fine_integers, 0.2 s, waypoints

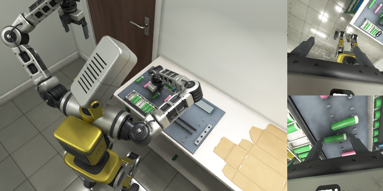R 462 -125 39, 0 0 -100, 93 -36 0, 77. L 344 283 448, 0 0 -100, 0 -100 0, 110. Base. Camera -281 -384 1076, 54 25 -80, 44 -90 2
46206,-12548,3857,25884,17772,-35,7727,34351,28257,44831,31409,11,5,11000,0,0,0

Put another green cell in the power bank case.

46216,-12499,3335,25900,17759,-22,7727,34365,28241,44831,31410,10,4,11000,-22,0,0
